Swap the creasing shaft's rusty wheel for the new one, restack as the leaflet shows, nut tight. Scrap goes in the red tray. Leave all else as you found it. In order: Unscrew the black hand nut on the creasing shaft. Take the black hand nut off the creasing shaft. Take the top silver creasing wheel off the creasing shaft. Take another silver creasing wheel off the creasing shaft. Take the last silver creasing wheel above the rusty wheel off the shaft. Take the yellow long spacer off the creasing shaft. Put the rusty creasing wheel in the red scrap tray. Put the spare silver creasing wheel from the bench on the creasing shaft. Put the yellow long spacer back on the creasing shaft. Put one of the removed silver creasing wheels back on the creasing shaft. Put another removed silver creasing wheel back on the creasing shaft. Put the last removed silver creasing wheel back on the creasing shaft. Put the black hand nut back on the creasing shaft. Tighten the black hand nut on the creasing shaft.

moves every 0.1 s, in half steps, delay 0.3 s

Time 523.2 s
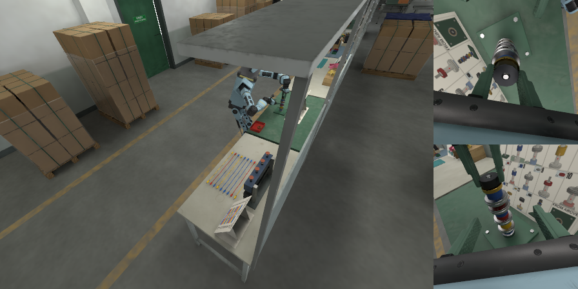C544 R676815763589532532534500406088e580792684 L695810775500600500470500595038e686768851

L500500500500500500500
L500500500500504500500
L500500500500506500500
L500500500500508500500
L501500498500508500500
L501500498500510500500
hold
L500500500500506500500
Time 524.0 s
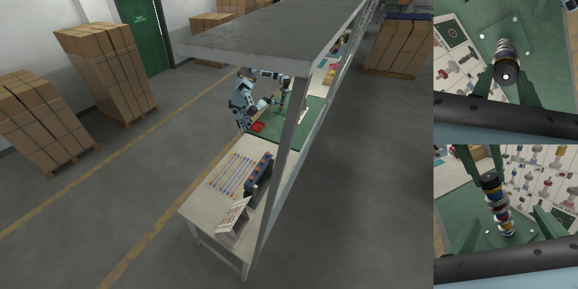C544 R676815763589532532534500406088e580792684 L695810775500600500473500596038e686768850

hold
L500500500500504500500
L500500500500504500500
L500500500500506500500
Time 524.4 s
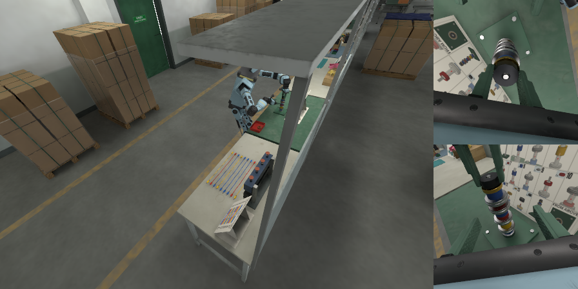C544 R676815763589532532534500406088e580792684 L695810775500600500476500597038e686768851

L500500500500508500500
L500500500500508500500
L500500500500512500500
L500500500500500500500
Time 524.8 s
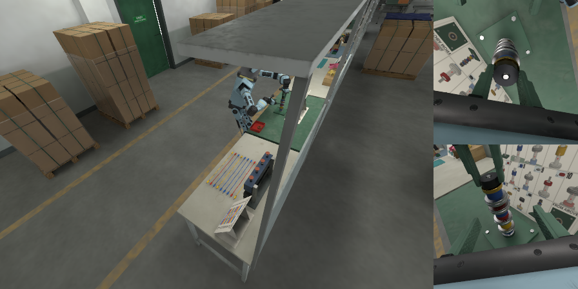C544 R676815763589532532534500406088e580792684 L695810775500600500477500597038e686768851

hold
hold
hold
hold
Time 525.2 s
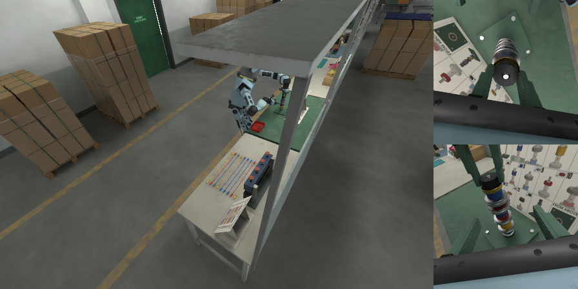C544 R676815763589532532534500406088e580792684 L695810775500600500478500598038e686768850

L500500500500498500522
hold
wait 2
L500500500500500500506
hold
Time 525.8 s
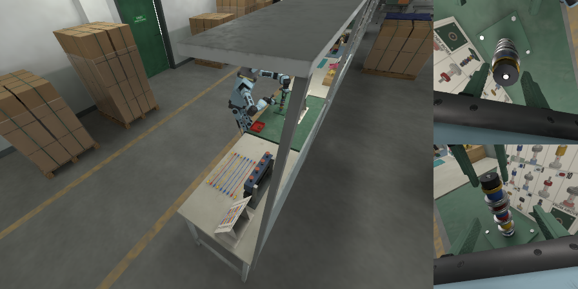C544 R676815763589532532534500406088e580792684 L695810775500600500478500597060e686768851

L500496500500500500505
L500484500
R497502497500500500504 L499472497500500500506
R491506484 L499466497
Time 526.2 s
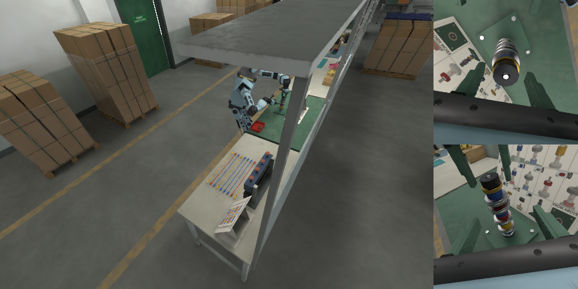C544 R676816763589532532534500406088e580792684 L695810775500600500478500597071e686768851

R482510472499500502500 L498466499500500500505
R478514467499500502503 L500466500e500468500
R478516467499500502506 L501466509500500500506e503460510
R478516467499500502500 L501468534e511470534
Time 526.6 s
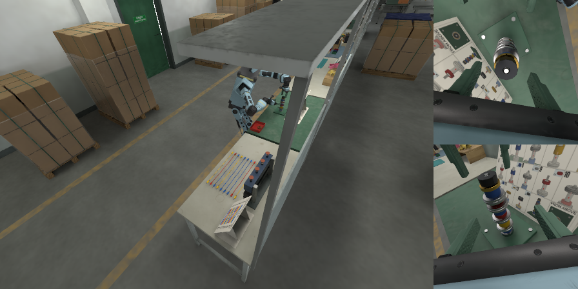C544 R674817760589532532534500406092e576790683 L695803775500600500478500597082e686765850

R480514467499500502503 L498470559500500500505e519472560
R479516469499500502500 L498470571e519460572
R479516469499500502503 L497468573500500500506e515462573
R478516467499500502500 L496468571e510476569
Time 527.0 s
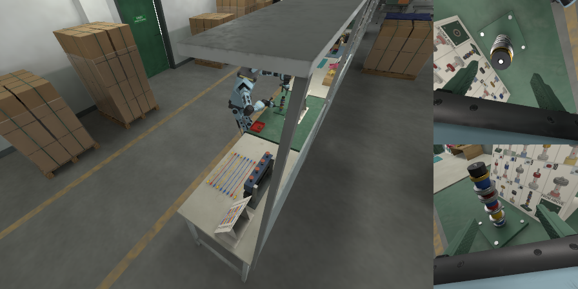C544 R670820752589534532534500406101e568786681 L695796781500600500478500597093e688758857

R478516465499500502503 L499472570501500503505e506478566
R478516467499500502500 L501472570e504478567
R477516469499500502503 L501472570502500501506e502480566
R477512469499500502500 L499470570e495468568
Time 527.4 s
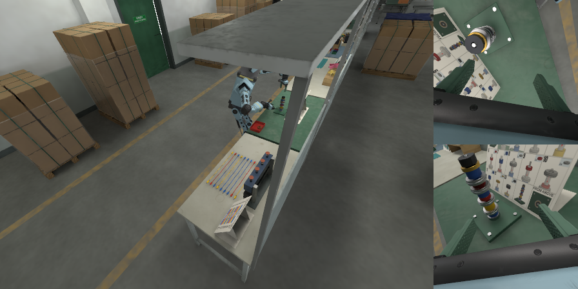C544 R665823745588535532534500406107e560782681 L694790797500600500478500597104e690751872

R479512469499500502500 L499474563e491470562
R488506481 L500482536e494484536
L500496511e499498510
Le502502501
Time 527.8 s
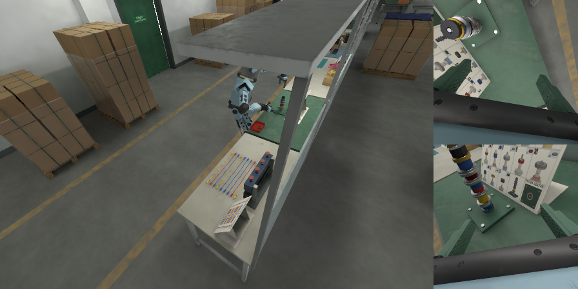C544 R660826739588536532534500406110e553777680 L694784811500600500477500597110e690745887

hold
hold
hold
hold
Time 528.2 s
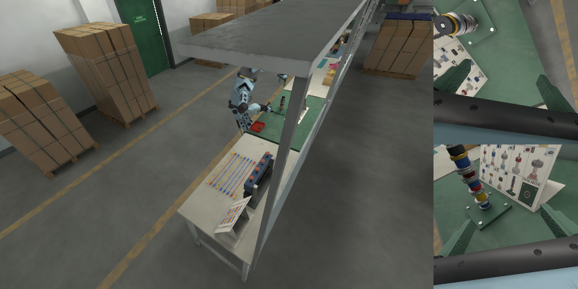C544 R660827738587537532534500406110e552777680 L694784813500600500477500597110e690745888

hold
hold
hold
hold
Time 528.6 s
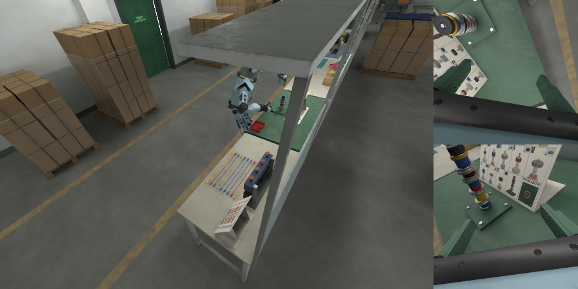C544 R660827738588536532534500406110e552777680 L694783813500600500478500597110e689745888

hold
hold
hold
hold
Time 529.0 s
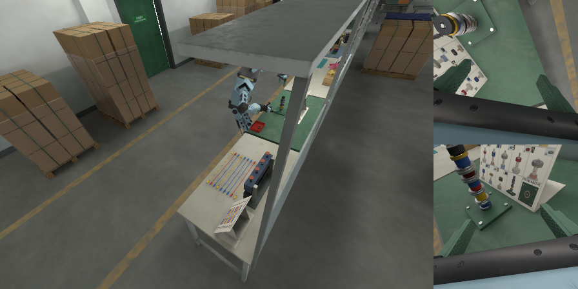C544 R660827738588536532534500406110e552777680 L694783813500600500478500597110e689745888

hold
hold
hold
hold
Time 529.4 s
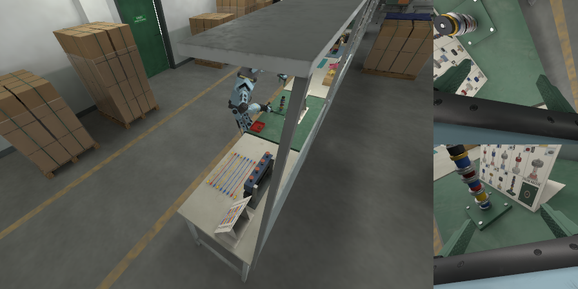C544 R660827738588536532534500406110e552777680 L694783813500600500478500597110e689745888

done
